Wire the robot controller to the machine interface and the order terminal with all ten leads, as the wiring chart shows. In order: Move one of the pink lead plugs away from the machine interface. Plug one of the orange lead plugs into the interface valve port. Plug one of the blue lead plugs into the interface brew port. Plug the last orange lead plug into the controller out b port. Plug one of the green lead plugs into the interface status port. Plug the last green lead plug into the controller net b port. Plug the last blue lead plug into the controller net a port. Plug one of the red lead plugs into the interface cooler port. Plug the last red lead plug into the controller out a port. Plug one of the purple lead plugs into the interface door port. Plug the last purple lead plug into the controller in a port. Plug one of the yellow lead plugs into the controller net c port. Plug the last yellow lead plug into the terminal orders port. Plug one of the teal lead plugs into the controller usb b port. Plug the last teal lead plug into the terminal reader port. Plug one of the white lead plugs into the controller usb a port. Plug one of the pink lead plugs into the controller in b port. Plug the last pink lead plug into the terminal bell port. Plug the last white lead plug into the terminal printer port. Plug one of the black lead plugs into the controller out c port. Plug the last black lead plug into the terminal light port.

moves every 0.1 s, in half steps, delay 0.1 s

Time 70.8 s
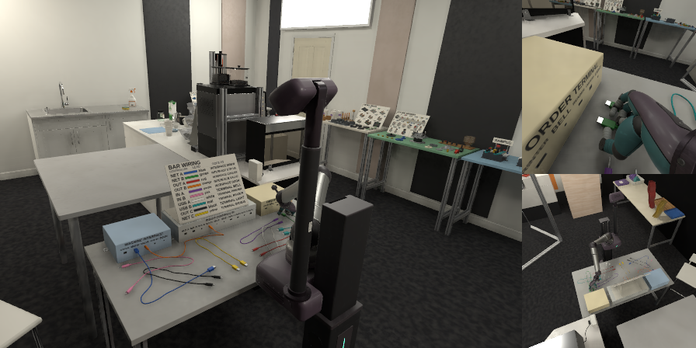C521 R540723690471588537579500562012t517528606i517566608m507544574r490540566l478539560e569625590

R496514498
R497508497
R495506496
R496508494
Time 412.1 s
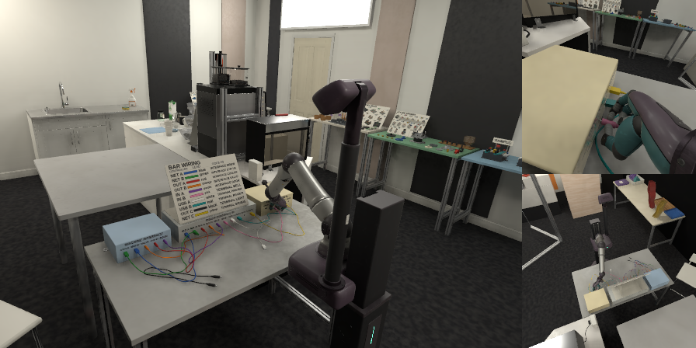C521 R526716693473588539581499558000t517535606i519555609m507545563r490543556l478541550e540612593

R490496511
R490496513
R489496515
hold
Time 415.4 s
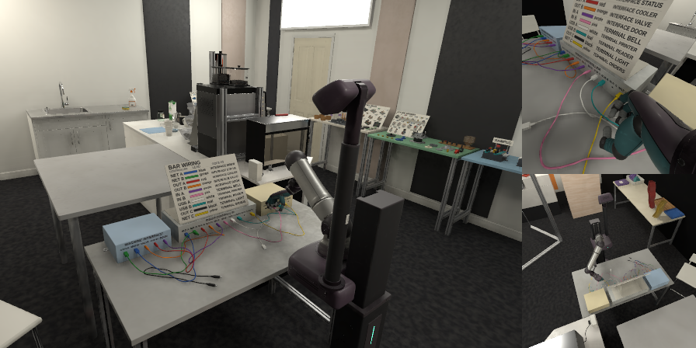C521 R522700647485589456405500532008t517530607i518563608m507544574r490541566l479539560e540608591

R454526371500428500500e449496468
R451538367499432502500e444500463
R451548372500438500500e441506462
R458552386498450499500e448510465
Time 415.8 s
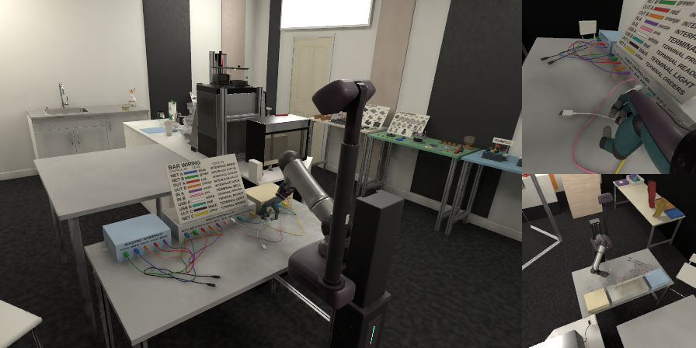C521 R515706624504589454401499489008t517530607i518563608m507544574r490541566l479539560e531608585

R468552408498462499500e457512474
R478544437500478500500e470514484
R487534461500488500500
R492520479
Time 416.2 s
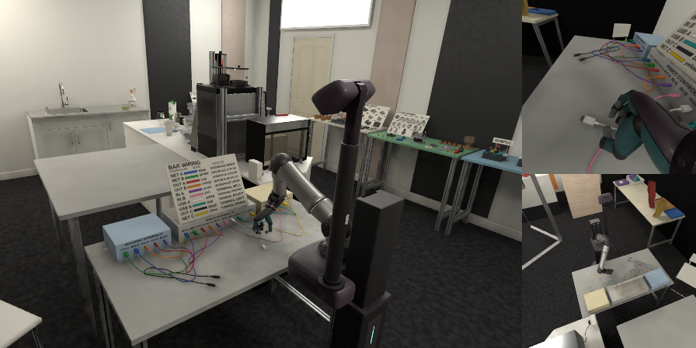C521 R510714609515588456405500468008t517530607i518563608m507544574r490541566l479539560e524610581

R497508492500498500500
R501500498
hold
hold
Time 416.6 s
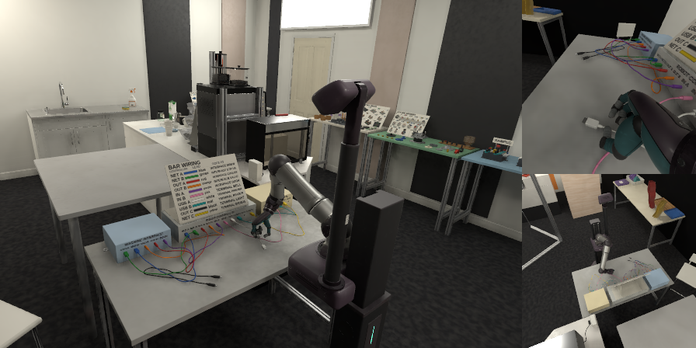C521 R509716607516588456406500467008t517530607i518563608m507544574r490541566l479539560e524610581

hold
R502498496t500499499i500501500
R506500487t500495500i499505500
R507504475500498500500
R512510459500496500500t500497500
R514518451i500501500
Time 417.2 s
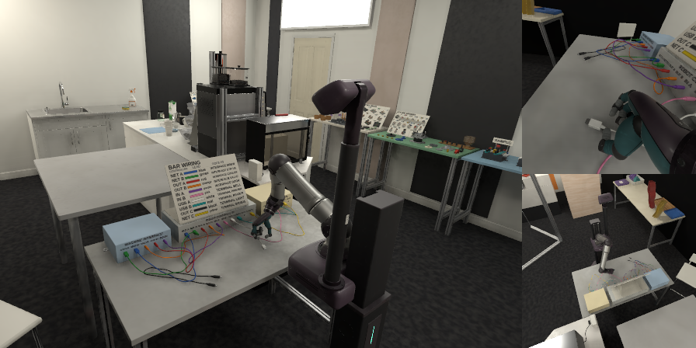C521 R510717604516588456406500466015t517526607i517568608m507544574r490541566l479539560e524609579

R512532459500496500500
R506540477e489524506
R502540490e489530510
R502530496e491524509
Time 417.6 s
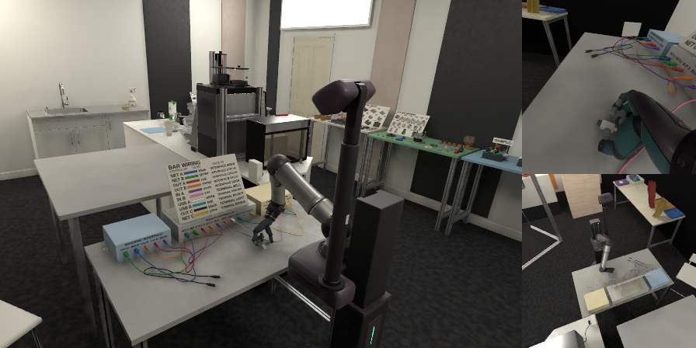C521 R511724598517588456407500464015t517526606i517568608m507544574r490541566l479539560e522611580

Re498514508
hold
R502500501
Rm499500501
hold
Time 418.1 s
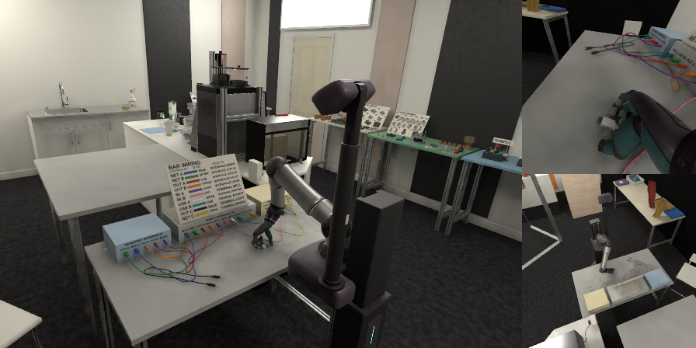C521 R511726598517588456407500464015t517526606i517568608m506543574r490541566l479539560e522613580

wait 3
Rt500505500i500495500
R503498499
hold
Ri501495500
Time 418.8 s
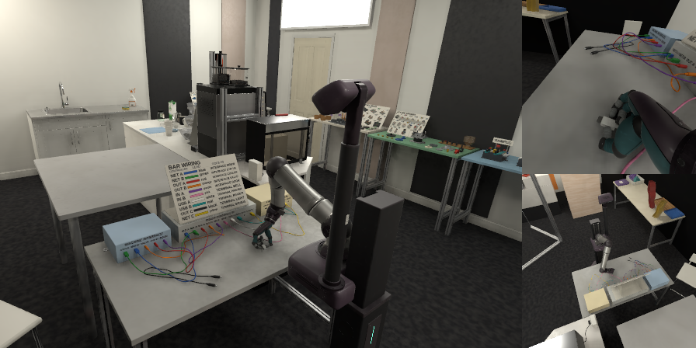C521 R512725598517588456407500464009t517530606i518564608m506543575r490541566l479539560e522613580

Rt500501500i501495500
Rt500497500i501495500
Rt500496500i500495500
Rt500502499i500497498m500500499
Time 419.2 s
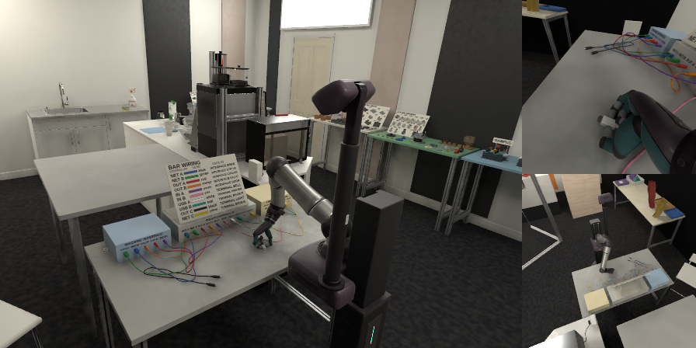C521 R512725598517588456407500464008t517529606i518559608m506543575r490541566l479539560e522612580

Rt501510497i501493496m500500497r500500498l500501498
Rt501516494i502489493r500500497l500500497
R502496501t502515493i503488492m500500497l501500497
R500492500t502516492i503486492m500500497r500500497l501500497
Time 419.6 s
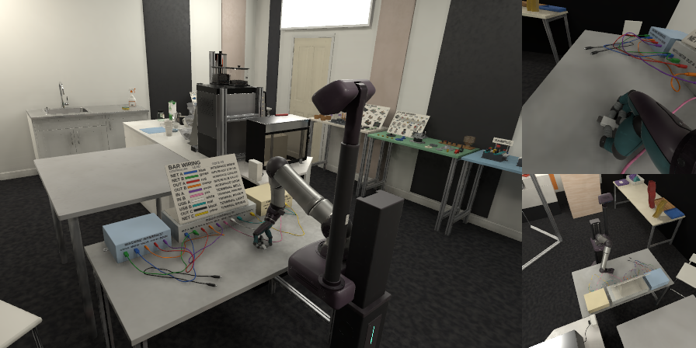C521 R512725598517588456407500464004t518532606i519559608m506543572r490541563l479539557e522612580

R502486501m500500497r500500497
R502480501t501514493m501500497l500500498
R502474501m501500497r500500497l500500498
R503470499
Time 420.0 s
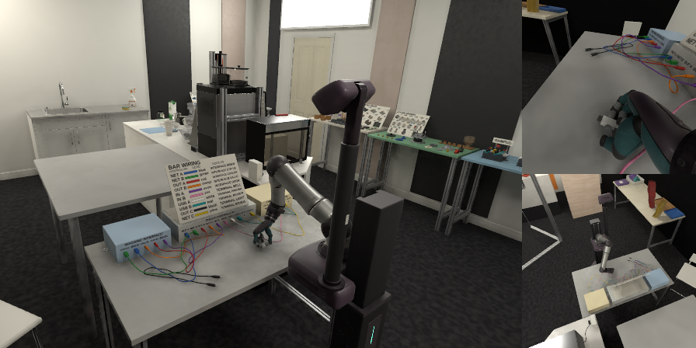C521 R511722599517588456407500464004t518533607i518559608m507544568r490540560l479539554e523610579

R503472499i503485491m500500497r500501497l500501498
R503478499
R500486500m500500497r500501498l500501498e496496494
R500492500
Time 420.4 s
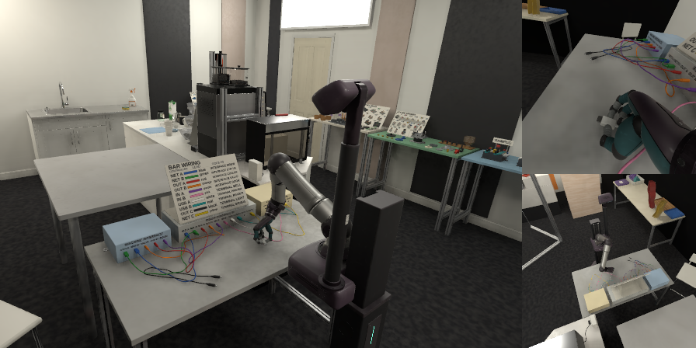C521 R512718599517588456407500464004t518533607i520559609m507544565r490541557l479540552e523607578

hold
Rm500501499r499501499l500501499
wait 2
R504496502500510500500
R504494506498522499500
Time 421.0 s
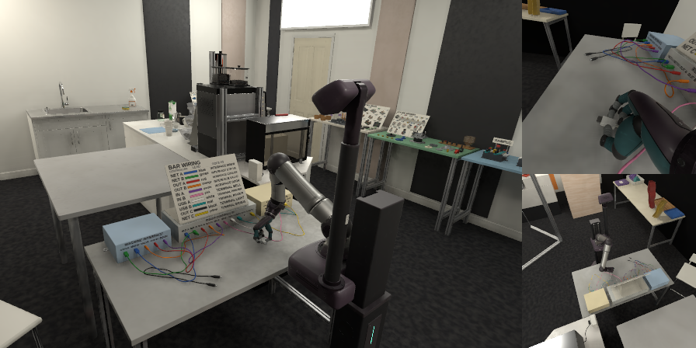C521 R511718599516588456406500465004t518533607i520559609m507545563r490542556l478542551e523607578

R507494510496538500500
R508494512494548499500
R511494514494558499500e521486507
R511494518493566501500e522484506
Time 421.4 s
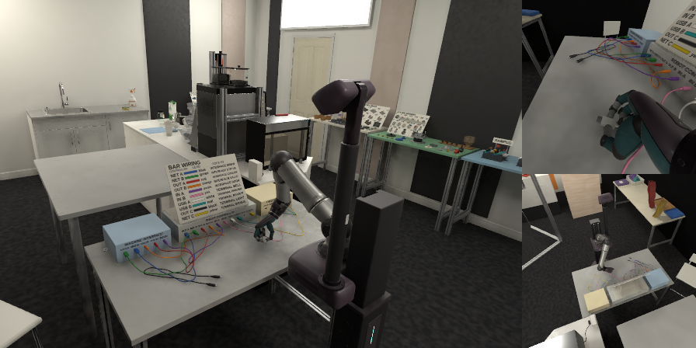C521 R512717601504587450400500492004t517533607i520559609m507545563r490542556l478542551e527605579

R514494522493570501500
R516494523491572500500
R516492523492572503500
R514492522492572503500e521478498
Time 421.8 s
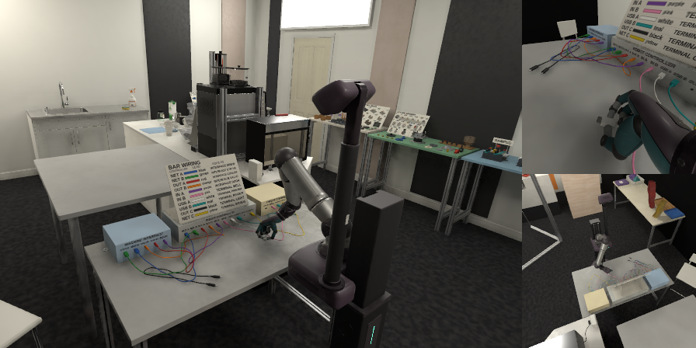C521 R513716605481584449406500535004t517533607i520559609m507545563r490542556l478542551e532601580

R513492524494570504500
R512492526494570504500t503514493i502485490r500501499
R512492527496570505500
R513490530496572505500
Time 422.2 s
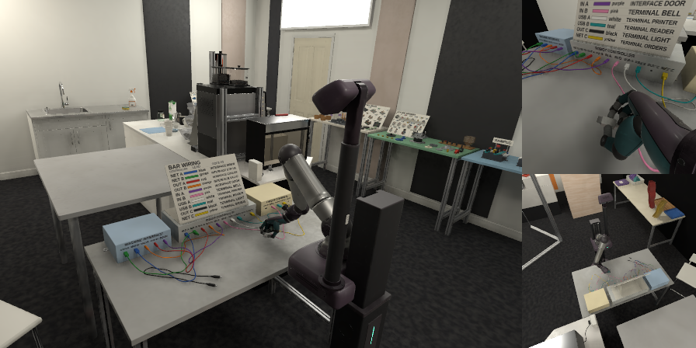C521 R514714610458581459431500572004t518533607i518559608m507545563r490543556l478542551e535597579

R515492534496572505500e503482484
R517490534497572507500e498484481
R516492536497570507500t500516491i503484491e491488481
R516492541497570505500
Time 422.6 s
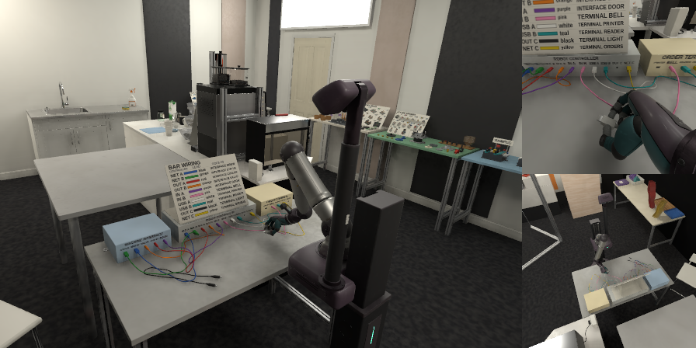C521 R515713617441578480468501595004t519533607i518559608m507545563r490543556l478542551e535594576

R519490550500572504500
R519490555500570504500
R518490552500560504500
R515492549501548503500
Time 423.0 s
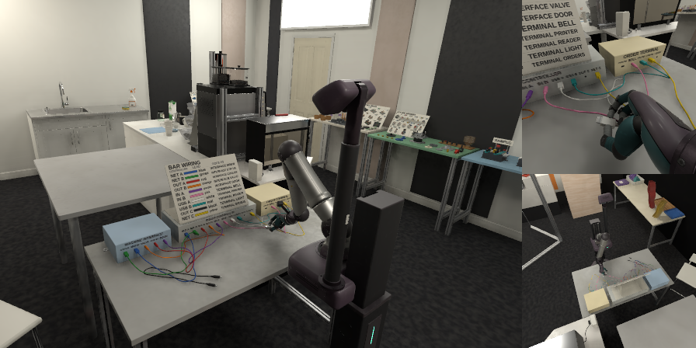C521 R518711628436576505510502599004t517533607i520559609m507545563r490543556l478542551e532592572

R515494549499542502500e436522457
R516494556500542500500e379562424
R517488583500550500500e354594406
R517478611503558499500e380596422
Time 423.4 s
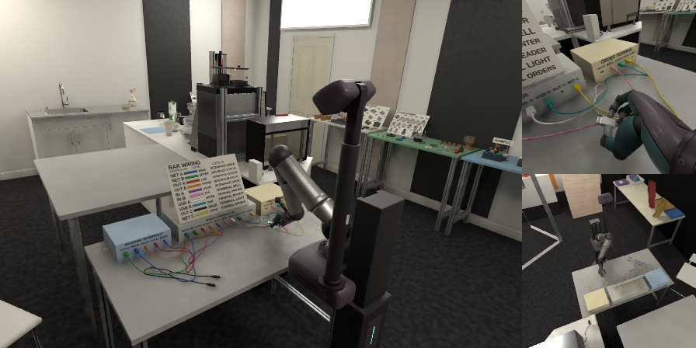C521 R521711639439576522537503593004t517533607i520559609m507545563r490543555l478542551e516600561

R520478633501564498500e423582458
R524482639499566497500e460564497
R521492640496562494500e495540535
R513502629492554490500
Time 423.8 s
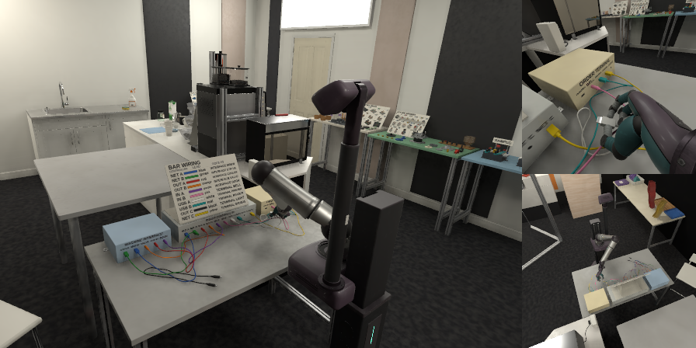C521 R525708664452577542569503572004t517533607i520559609m507545563r490543555l478542551e507612559

R497520607482536481500e575482601
R482530578477520478500e594476607
R478528547478506481500e579488587
R484520526484502486500e553500557
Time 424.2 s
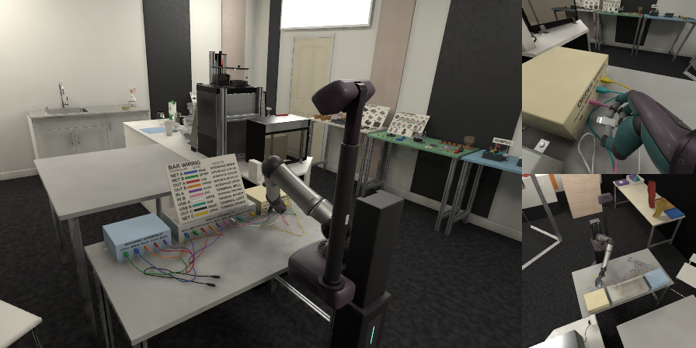C521 R523713679469587539580502559004t517533607i520559609m507545563r490543555l478542551e520609576

R491512509491500491500e526504530
Re511504514
hold
R503500499
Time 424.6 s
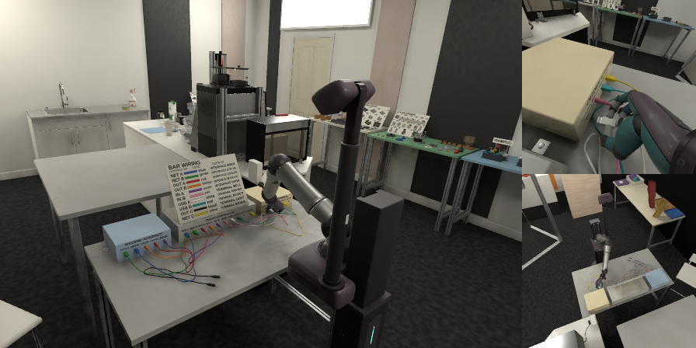C521 R522715680472589535580501559004t517533607i520559609m507545563r490543555l478542551e524609580

hold
R500500500498500499500
R493500506498506495500
R487500509497510492500
R481502513496512489500
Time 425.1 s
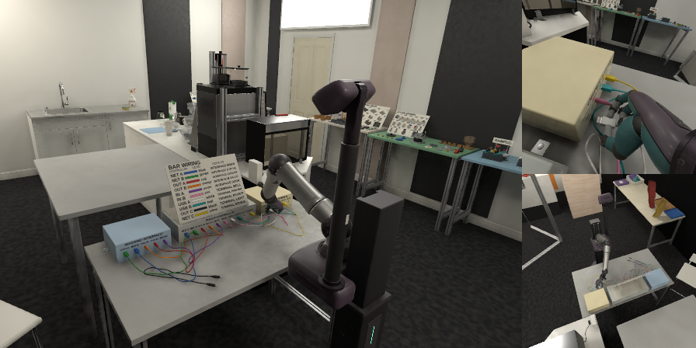C521 R521715681476590535582500557004t517533607i520559609m507545563r490543555l478542551e524610581

R483502514497510492500e508522521
R487500514498506495500
R492500512
R493498510
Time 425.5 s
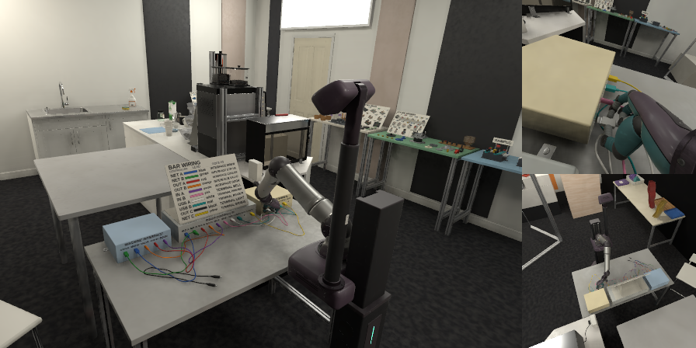C521 R518716684481592535585498553004t517533607i520559609m507545563r490543555l478542551e525613584

R497500507
R497498505
hold
R498500504500500500500
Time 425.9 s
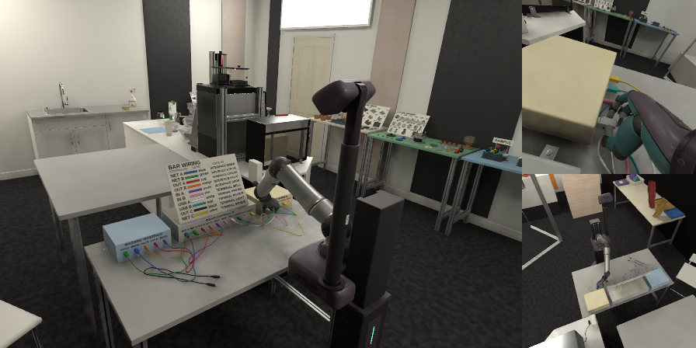C521 R518716684481592535585497553004t515533606i520559609m507545563r490543555l478542551e525614584

hold
hold
hold
hold
hold
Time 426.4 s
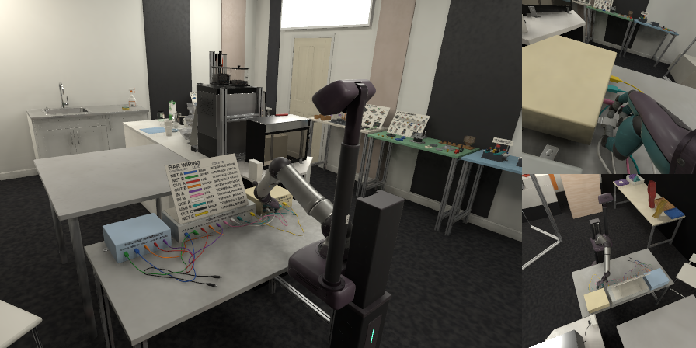C521 R518716684481592535585497553003t515533606i520559609m507545563r490543555l478542551e525614584

R503498497t505518490i502482488
R510498489t505522487i503478484
R516498481t505522486
R521496474t505523486
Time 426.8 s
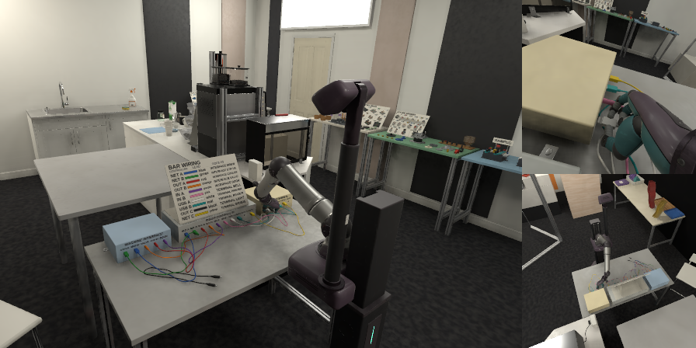C521 R519716683481592535585497553003t516533607i519559609m507545563r490543555l478542551e525613583

R518494475
R513496482
hold
R506500496
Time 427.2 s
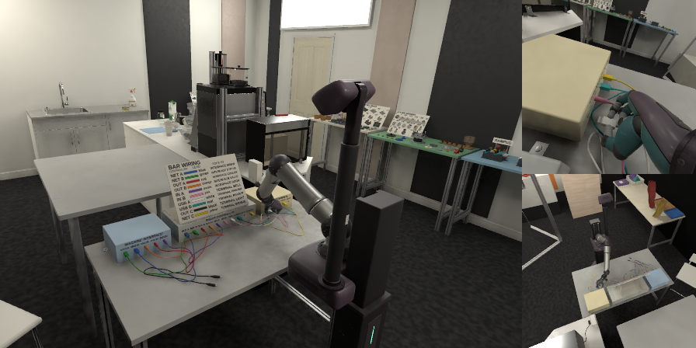C521 R521716680481592535585497553004t516533607i519559609m507545563r490543555l478542551e525610581

hold
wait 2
R497494505503498499500
R492492512503496497500
R488492516503496497500
